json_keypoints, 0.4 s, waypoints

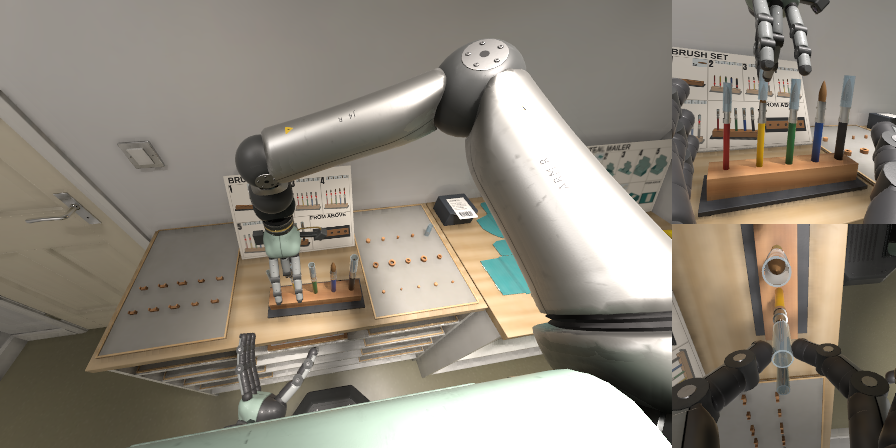R 442 64 212, -3 2 -100, -100 0 3, 12, tips 0 -17 144, 23 90 139, 0 13 147, -23 90 138. L 268 95 164, 90 -32 31, -33 -94 0, 126, tips 0 76 145, 23 -74 147, 0 -74 147, -23 -74 147. Base. Head -8 48. Camera 130 -10 702, 66 -9 -74, -14 -99 0
{"right": {"points": [445.7, 61.6, 331.7, 458.0, 64.0, 211.3, 425.9, 63.9, 212.3], "thumb": [0.0, -17.0, 144.3], "index": [23.0, 90.4, 138.6], "middle": [0.0, 12.9, 146.7], "ring": [-23.0, 89.6, 138.3]}, "left": {"points": [160.7, 132.7, 126.4, 243.9, 25.9, 163.9, 292.7, 163.6, 163.3], "thumb": [0.0, 75.7, 144.8], "index": [23.0, -73.6, 147.0], "middle": [0.0, -73.8, 146.8], "ring": [-23.0, -73.8, 146.8]}, "base": [0.0, 0.0, 0.000], "head": [-0.140, 0.839]}

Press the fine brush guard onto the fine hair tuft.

{"right": {"points": [445.7, 61.2, 321.2, 451.9, 63.7, 201.0, 432.0, 63.6, 201.6], "thumb": [0.0, -14.6, 143.4], "index": [23.0, 89.9, 138.5], "middle": [0.0, 7.9, 144.6], "ring": [-23.0, 89.7, 138.2]}, "left": {"points": [160.7, 133.0, 126.4, 243.9, 26.1, 163.8, 292.7, 163.8, 163.4], "thumb": [0.0, 75.8, 144.7], "index": [23.0, -74.5, 147.1], "middle": [0.0, -73.4, 146.9], "ring": [-23.0, -73.4, 146.9]}, "base": [0.0, -0.1, 0.000]}
